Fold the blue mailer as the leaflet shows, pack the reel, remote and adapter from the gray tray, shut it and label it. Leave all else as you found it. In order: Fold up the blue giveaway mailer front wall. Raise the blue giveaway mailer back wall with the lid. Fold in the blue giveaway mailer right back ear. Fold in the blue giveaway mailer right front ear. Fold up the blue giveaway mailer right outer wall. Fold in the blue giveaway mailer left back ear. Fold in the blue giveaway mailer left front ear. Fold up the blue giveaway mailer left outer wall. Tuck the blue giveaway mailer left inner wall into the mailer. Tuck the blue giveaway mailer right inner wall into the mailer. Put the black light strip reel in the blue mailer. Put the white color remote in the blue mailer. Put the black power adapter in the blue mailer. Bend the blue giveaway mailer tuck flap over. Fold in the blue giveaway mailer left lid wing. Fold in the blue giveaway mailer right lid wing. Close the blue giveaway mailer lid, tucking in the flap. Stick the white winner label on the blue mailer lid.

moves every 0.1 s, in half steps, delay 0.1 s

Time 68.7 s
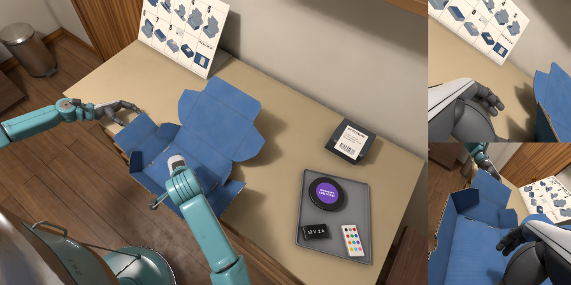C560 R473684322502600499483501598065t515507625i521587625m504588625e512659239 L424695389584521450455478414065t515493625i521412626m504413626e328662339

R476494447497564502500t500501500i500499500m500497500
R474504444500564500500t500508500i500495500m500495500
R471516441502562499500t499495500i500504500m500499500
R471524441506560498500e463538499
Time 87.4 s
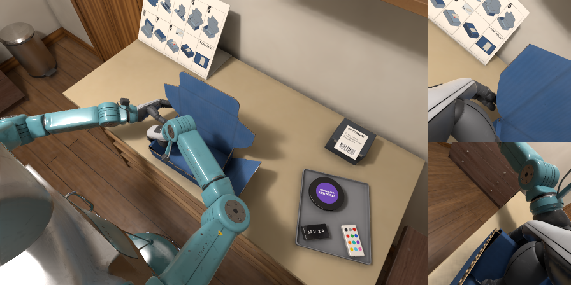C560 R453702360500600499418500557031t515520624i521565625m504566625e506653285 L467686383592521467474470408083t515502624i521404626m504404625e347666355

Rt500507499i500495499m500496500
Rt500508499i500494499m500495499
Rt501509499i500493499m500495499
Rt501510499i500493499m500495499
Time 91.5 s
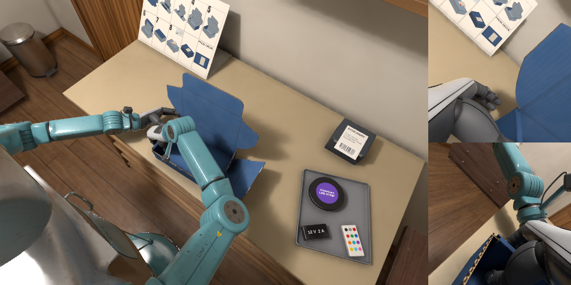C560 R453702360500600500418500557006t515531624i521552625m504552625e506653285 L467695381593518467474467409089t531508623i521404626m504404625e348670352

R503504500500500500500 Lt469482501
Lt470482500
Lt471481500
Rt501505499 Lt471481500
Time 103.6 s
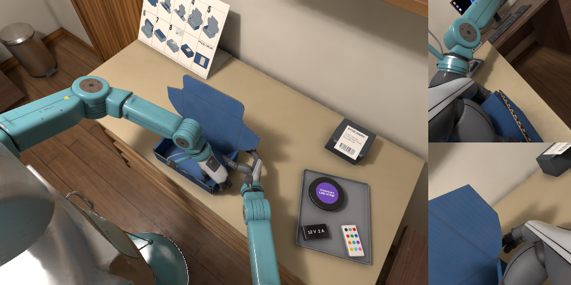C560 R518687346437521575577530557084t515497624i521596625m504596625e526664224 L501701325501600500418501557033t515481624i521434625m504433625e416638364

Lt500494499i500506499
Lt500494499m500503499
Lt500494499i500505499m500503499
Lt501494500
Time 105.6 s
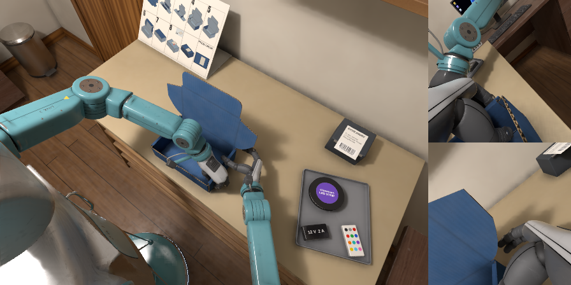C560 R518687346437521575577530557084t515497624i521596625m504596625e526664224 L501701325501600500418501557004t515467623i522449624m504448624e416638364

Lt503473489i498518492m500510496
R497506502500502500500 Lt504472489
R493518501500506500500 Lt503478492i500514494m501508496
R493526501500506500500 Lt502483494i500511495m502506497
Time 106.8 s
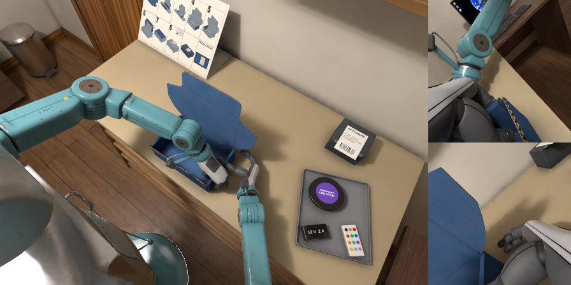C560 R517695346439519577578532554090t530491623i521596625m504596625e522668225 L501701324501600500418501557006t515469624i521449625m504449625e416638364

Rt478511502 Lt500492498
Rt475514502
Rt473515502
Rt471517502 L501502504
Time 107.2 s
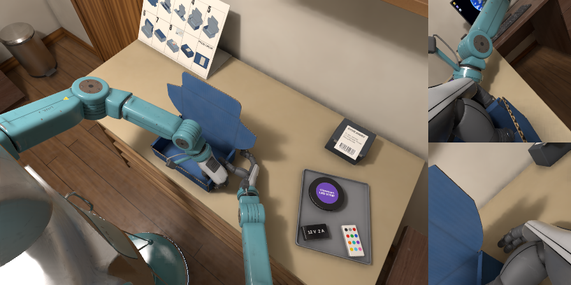C560 R517696346438519576577533554090t531490622i521596625m504596625e522668225 L501701324501600500418501557006t515469624i521449625m504449625e416638364

Rt469518501
Rt467520501
Rt466521500
R499532498t468521500
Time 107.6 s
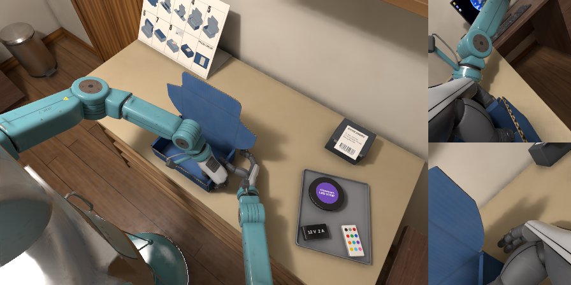C560 R517695346438518576577533555089t528492623i521596625m504596625e522668225 L501701324501600500418501557006t515469624i521449625m504449625e416638364

Rt468522499
Rt469522499
R499518498t468523499 Lt500496499i500501499m500502499
R499486498 L502500503t500501500i500501500m500501500
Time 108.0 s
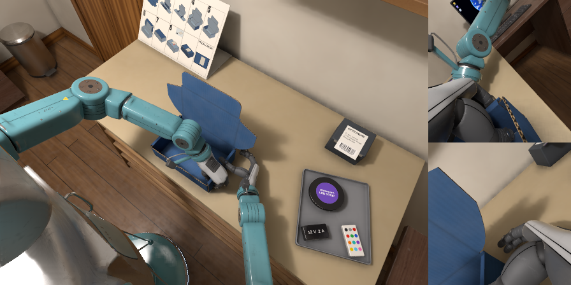C560 R517694346438519576577533554086t523495624i521596625m504596625e522668225 L501701324501600500418501557006t515469624i521449625m504448625e416638364

R499470498t471522498 Li500499500m500499500
R502476499t478518497 L502498503t500502500i500498500m500498500
R503490498t487512497e501496494 L501498502t500502500i500498500m500498500
Rt491507498e502494496 Lt500503500i500497500m500498500
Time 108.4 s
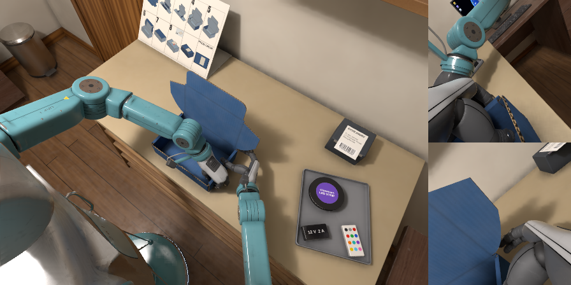C560 R516688346439520576578532554071t500510623i521596625m504596625e522668224 L501701325501600500418501557011t515471624i521446625m504446625e416638364

Rt495503499 L500498500t500507500i500488500m500488500
Rt498499500 Lt500512500i500482500m500482499
R512504493499500496500t501497500 L498472501t500515500i500480501
R528498483497498492500t503496501 L500422503t500517500i500481500m500482500e498452517
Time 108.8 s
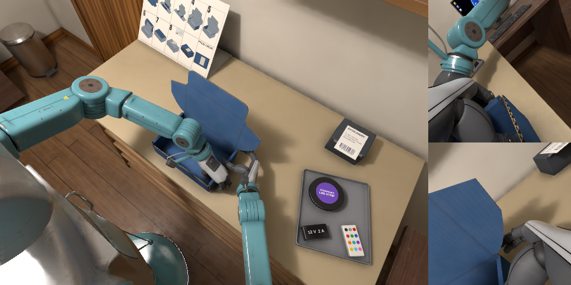C560 R517688346439521577578531554073t501508624i521596625m504596625e522667223 L501698325501600500418501557039t515483624i521429625m504430625e416637364

R549486466493496488500t504495500 L487392510497496500500i500486500m500485501e482438529
R569472445489492483500t505494501 L465390523490490500500t500506500e452444543
R573460431484490477500t509494500 L437410540482482499500t501500500e419464552
R565452425478488469500t510495500 L417432556475474497500t500498500e386482555
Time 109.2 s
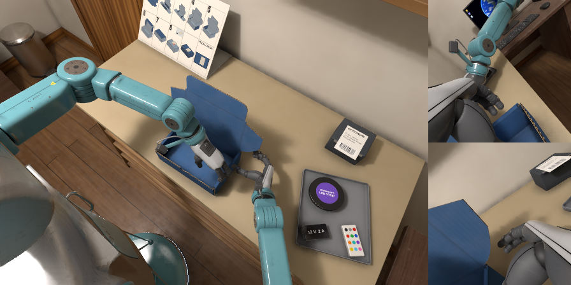C560 R530683335439534572579526555080t507501624i521596625m504596625e533651216 L494677329502600493414505551064t515494624i521415625m504415626e407625373

R550450424473484463500 L407454569469466497500t500498500e365500549
R535448429469480458500t504498500 L406476580463460496500e354516535
R533456435467480455500 L412490585459456497500e353524518
R538468439465480456500 L418500583458454495500e362524500
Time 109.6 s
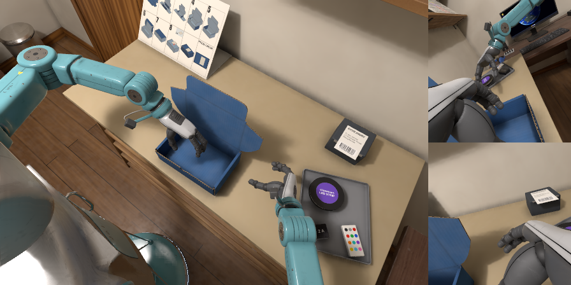C560 R540674319447565554578514561083t515498624i521596625m504596625e537633206 L475669344511595470404518522062t515492624i521415625m504415626e377627380

R553482448465482456500 L425504575458454495500e373520489
R573492463467482455500 L431506571456454497500e385514481
R589502480467482455500 L437506566456454497500
R604510496469482458500 L445506559458452495500
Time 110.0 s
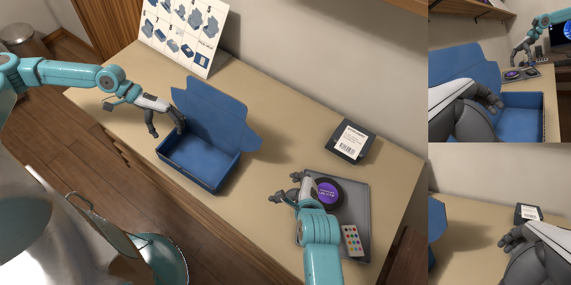C560 R555673310467590529573505568083t515498624i521596625m504596625e539629207 L461669359528581449404522482062t515492624i521415625m504415626e352631377

R609516508472484461500 L452506551458452495500
R608522514474486464500 L455508546458454495500
R607528522475486466500 L460512542458454495500
R605534529478488469500 L462514538459452494500
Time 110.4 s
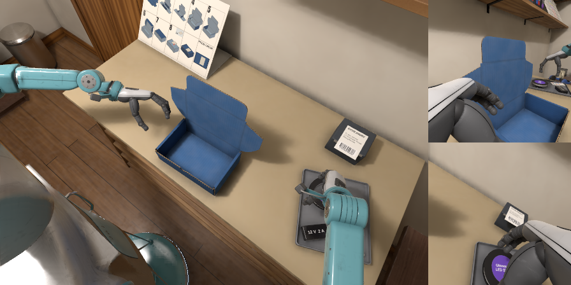C560 R579677312489599508565501576083t515498624i521596625m504596625e541632222 L452670369551562440418514444062t515492624i521415625m504415626e338631371

R581530525484492477500 L463514534459452494500
R541516513492496486500 L465514530458452495500
L470514524458454495500
L473514521458454495500
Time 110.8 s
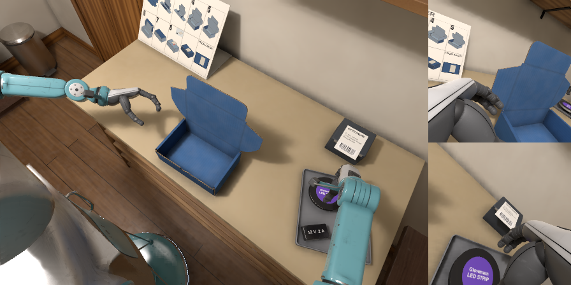C560 R590681314500600499562501578083t515498624i521596625m504596625e541633231 L445672376574542447443495418062t515492624i521415625m504415626e330629366

L478516517458452492500
L480518516459452494500
L483518511468464498500
L492508506484482500500
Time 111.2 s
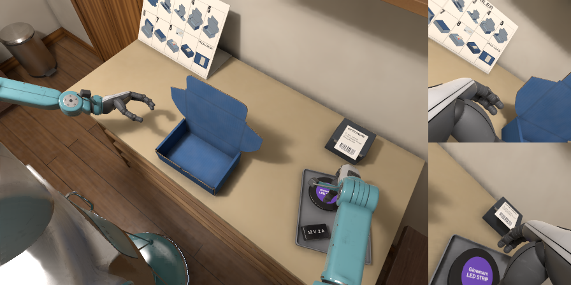C560 R590681315500600500562500578083t515498624i521596625m504596625e541633231 L441675380590525464471472409062t515492624i521415625m504415626e328626365

hold
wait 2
L500500500
hold
Rt500496500i500506499m500502500
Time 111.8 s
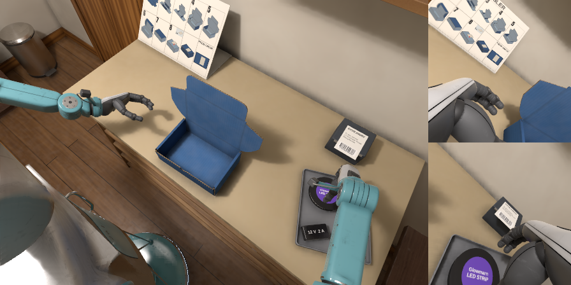C560 R590681315500600500562500578083t515498624i521596625m504596625e541633231 L441675380590525465473470409062t515492624i521415625m504415626e328626365

Rt499484496i500517493m500512496
Rt499475490i499524488m500523490
Rt501474486i500527484m500525488
Rt499481486m500522487
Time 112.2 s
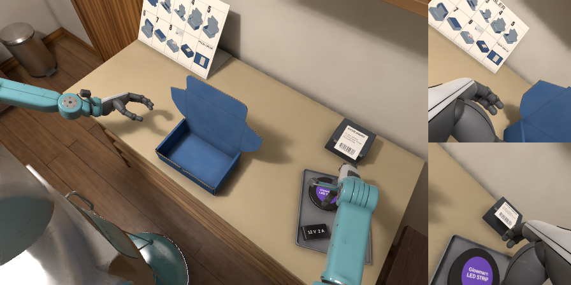C560 R590681315500600500562500578096t514474616i521620614m504617617e541633231 L441675380590525465473470409062t515492624i521415625m504415626e328626365

Rt500490491
Rt500496495
hold
R500504500t501503503i500496503m500498503
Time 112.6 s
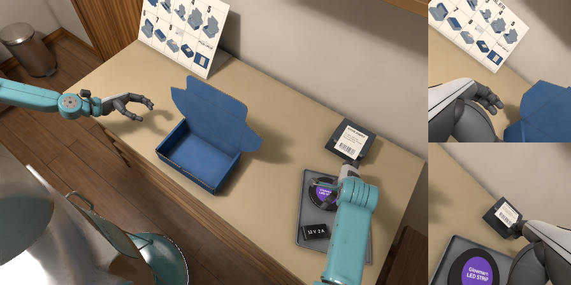C560 R590681315500600500562500578096t515464607i522630608m504630608e541633231 L441675380590525465473470409062t515492624i521415625m504415626e328626365

R501526502t500505505i500494505m500496504
R501552502m500495504
R504564502t500504503i500497503m500496503
R506562501t500501500i500499501m500499501e495516509
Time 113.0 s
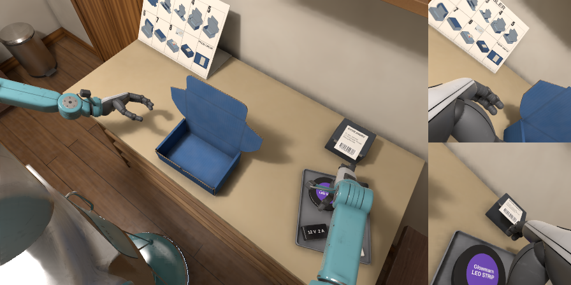C560 R590690315500600499562500578096t515469611i521624612m504625613e540637232 L441675380590525465473470409062t515492624i521415625m504415626e328626365

R504546499i500499501m500498502
R502530499t500499499i500498501m500499500
R500524500t500503502i500496502m500498501
R501522502t500501501i500499500m500499500
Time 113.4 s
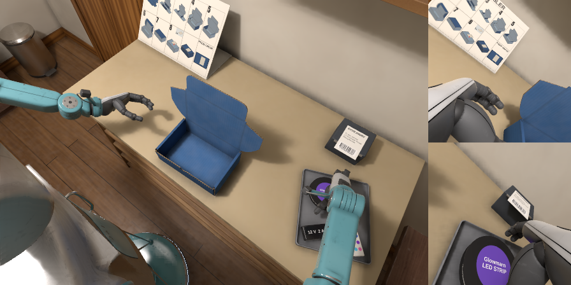C560 R591698315500600500562500578096t515469611i521621614m504623614e540639234 L441675380590525465473470409062t515492624i521415625m504415626e328626365

R501514502t500501501i500499501m500499501
Rt500503502i500498501m500498501
hold
Rt500498499i500502499m500501500
Rt500499500i500500501m500499502
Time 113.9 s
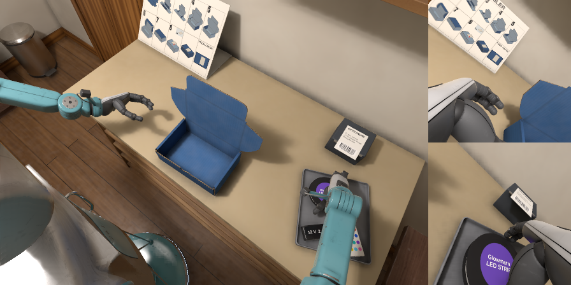C560 R591700315500600500562500578096t515472614i521620615m504622615e539640234 L441675380590525465473470409062t515492624i521415625m504415626e328626365

Rt500504503i500494505m500493506
Rt500511506i500488508m500488508
Rt500511507i500487508m500487508
Rt500508505i500487506m500487505
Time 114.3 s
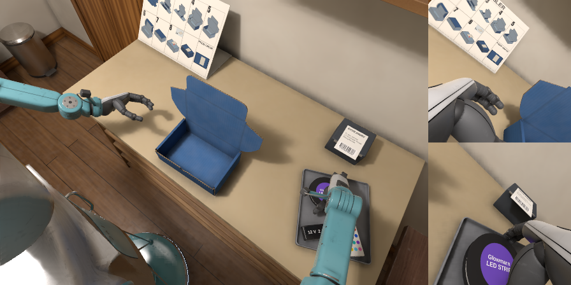C560 R591700315500600500562500578096t515480619i521611622m504611623e539640234 L441675380590525465473470409062t515492624i521415625m504415626e328626365

Ri500500499m500487502
Ri500493502m500494501
Rt500509502i500489504m500495501
Rt500517504i499483505m500493501
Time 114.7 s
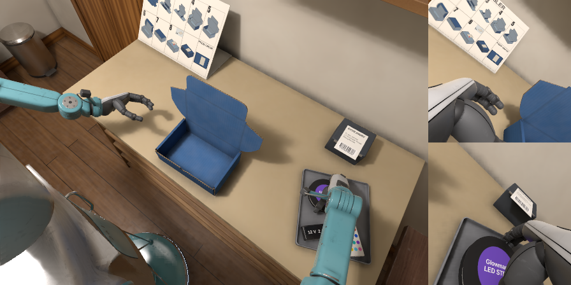C560 R591700315500600500562500578096t515481620i521605624m504604625e539640234 L441675380590525465473470409062t515492624i521415625m504415626e328626365

Rt500520504i499484504m500492501
hold
Rt499517503i499483503
Ri499482504m501491501
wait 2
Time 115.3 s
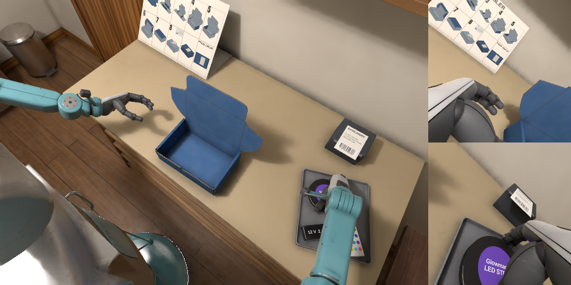C560 R591700315500600500562500578096t515485621i522605624m504604625e539640234 L441675380590525465473470409062t515492624i521415625m504415626e328626365

hold
R500500500
R500490500
R500472500
R498434501
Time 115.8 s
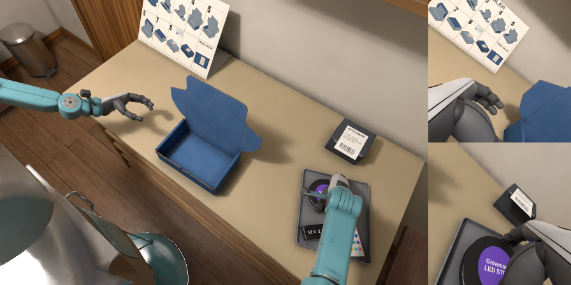C560 R591698315500600499562500578096t515485621i522605624m504604625e540639234 L441675380590525465473470409062t515492624i521415625m504415626e328626365

R489404499501494502500
R455410492501478502500
R421436481500462500500
R400460480500454500500
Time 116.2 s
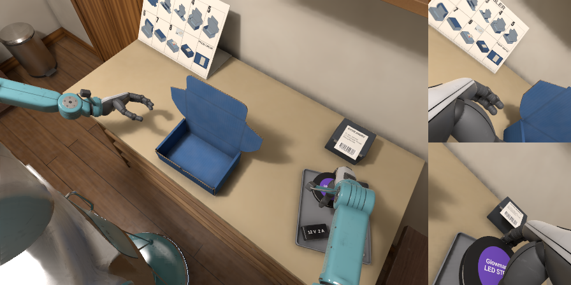C560 R584681314500600500554500584096t515485621i522605624m504604626e541633225 L441675380590525465473470409062t515492624i521415625m504415626e328626365

R392474484498452501500
R392480486498452501500
R389484486498450501500
R386488489500450503500e497486474
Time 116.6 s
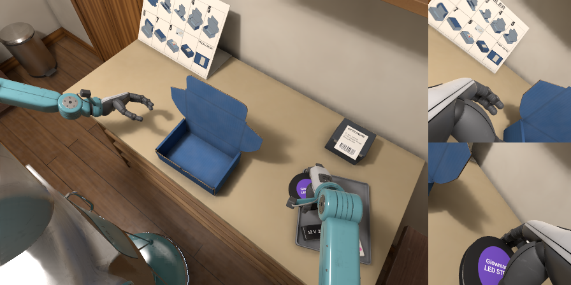C560 R562676310501600500522500598096t515485621i522605624m504604626e540630216 L441675380590525465473470409062t515492624i521415625m504415626e328626365

R384490495500452503500
R385490510500456503500
R385494523500460503500
R388498543500468503500
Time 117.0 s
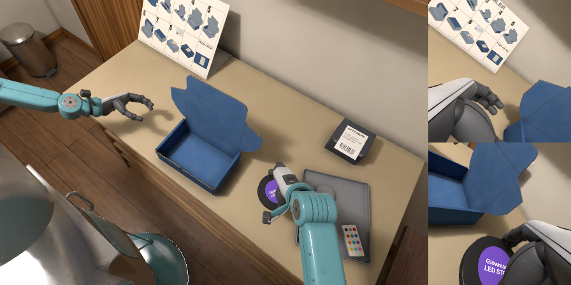C560 R538673310500600500489500599096t515485621i522605624m504604626e541630216 L441675380590525465473470409062t515492624i521415625m504415626e328626365

R394500556500476500500
R398504568500480500500
R402506573501482502500e496522595
R405508576501486502500e490518600
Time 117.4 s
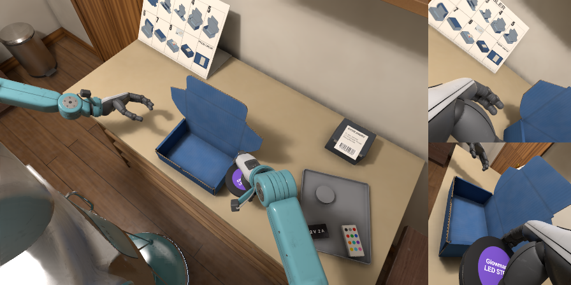C560 R513674324500600500470500595096t515485621i522605624m504604626e541635233 L441675380590525465473470409062t515492624i521415625m504415626e328626365

R407506576500488500500
R410508577500490500500t498516503m502490501
R413510580500492500500
R415512583
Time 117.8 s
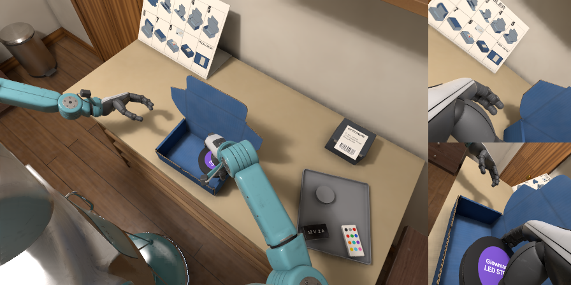C560 R496676339500600499463501593096t515485621i522605624m504604626e535639255 L441675380590525465473470409062t515492624i521415625m504415626e328626365

R423514577501498502500
R452510549
hold
hold
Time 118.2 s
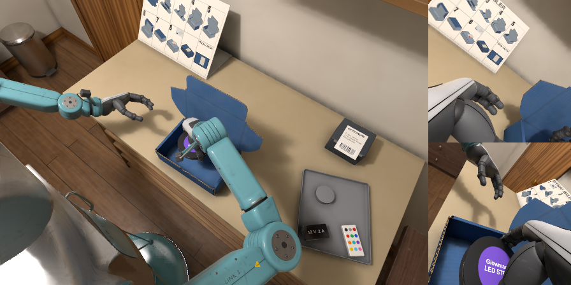C560 R483678352500600499462501592096t515485621i522605625m505604626e529641268 L441675380590525465473470409062t515492624i521415625m504415626e328626365

hold
R500500500502500499500
hold
R500514500
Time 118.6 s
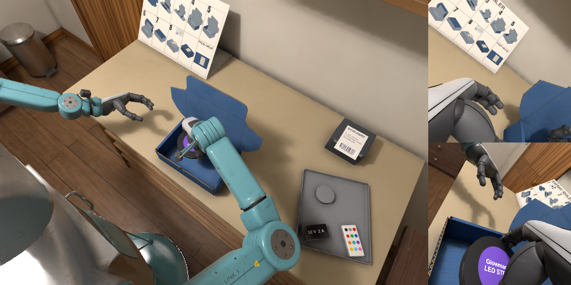C560 R483678351500600500462500592096t515485621i522605625m505604626e529641268 L441675380590525465473470409062t515492624i521415625m504415626e328626365

R501542502
R501562502500498500500t500516503i497483503
R501568502
R501568502e492526493
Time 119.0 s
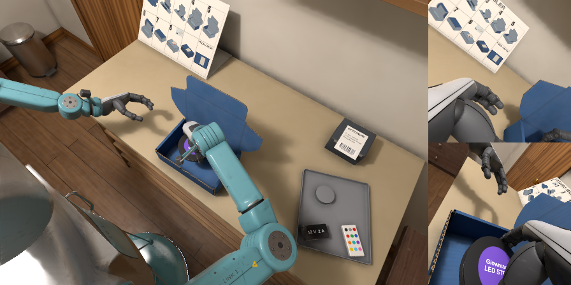C560 R483687352500600500461500592096t515485621i522604624m505604626e527647266 L441675380590525465473470409062t515492624i521415625m504415626e328626365

R501568502e492524493
R502558499
R502536499
R499520498
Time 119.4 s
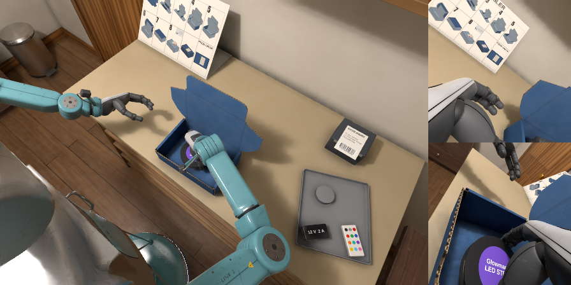C560 R484701352500600500461500592096t515485621i521604624m504604626e525651265 L441675380590525465473470409062t515492624i521415625m504415626e328626365

R499516498
R500512500
hold
R500504500
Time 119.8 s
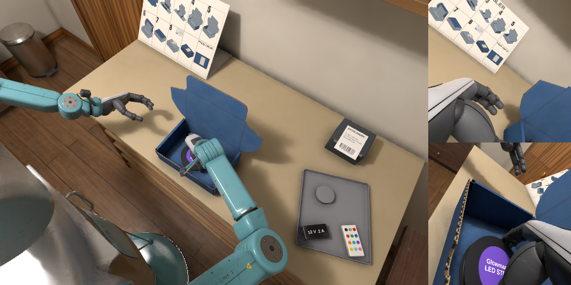C560 R483703352500600500461500592096t515485621i521604624m505604626e525652265 L441675380590525465473470409062t515492624i521415625m504415626e328626365

hold
hold
R500500500500500500500
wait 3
Rt500510502i499491502m500494500
Rt500502500i500498500m500499500
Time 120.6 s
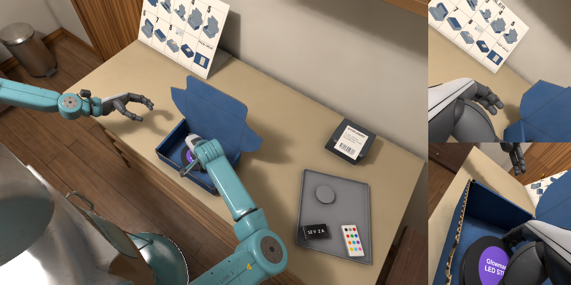C560 R483703352500600501461499592096t516484621i522605624m504605625e525653264 L441675380590525465473470409062t515492624i521415625m504415626e328626365

Rt500499499i500501500m500501500
Rt499498499i500501500m500501500
Rt500498499i500501500m500502500
Rt500498499i500501500m500503499
Rt500495497i500508496m500509495
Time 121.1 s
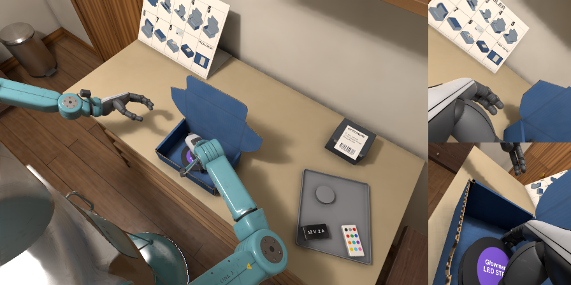C560 R483703352500600501461499592096t516481619i522608623m504608625e525652265 L441675380590525465473470409062t515492624i521415625m504415626e328626365

Rt501494497i500509495
Rt499497498i500508495
Rt499500500
Rt500502501m500501499
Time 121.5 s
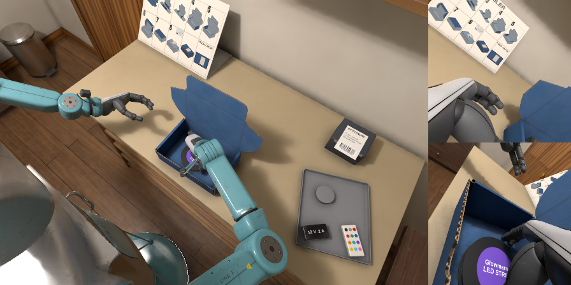C560 R483703352500600501461499592096t515477617i521613621m504615620e525652265 L441675380590525465473470409062t515492624i521415625m504415626e328626365

Ri500504497
R500482500t500501500i500504497
R498436501497500500500i500504497
R502394496497502500500i500504497
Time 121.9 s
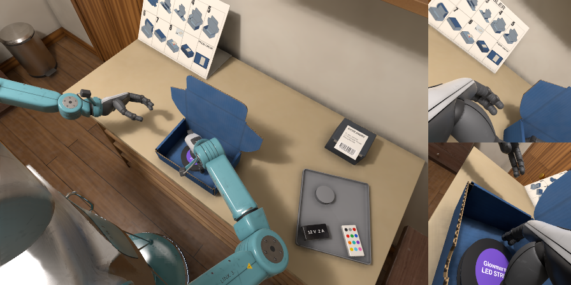C560 R483697352500600500461500592096t515479618i521614621m504615620e526650265 L441675380590525465473470409062t515492624i521415625m504415626e328626365

R507380479500506500500i500504497
R526396459500514500500i500504497
R554434436500524500500i500504497
R578468422498530501500i500503497e546476410
